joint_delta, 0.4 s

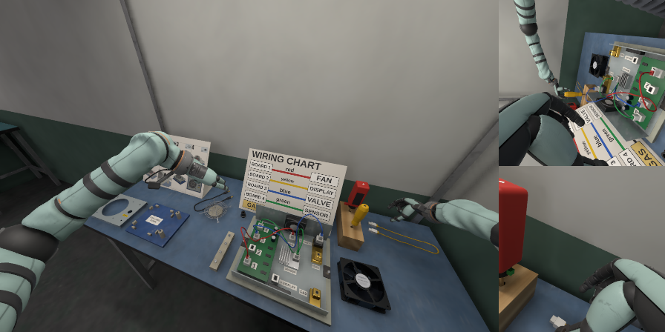R joints 46 81 -62 67 120 -26 20, 562 -529 132, 21 37 -91, 92 -39 5, 33, tips 13 8 105, 12 71 106, 5 37 62. L joints 58 53 -32 104 118 -82 -45, 505 115 306, 53 -19 -83, 35 94 0, 33, tips 13 -8 104, 13 -71 105, 5 -37 62. Torso joints 296. Base. Camera 123 1 643, 82 3 -57, 3 -100 0

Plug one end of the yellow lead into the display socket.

R440413551393545490412499t500500500i500500500m500500500 L500500500500500500500501t500500500i500500500m500500500 B500500500
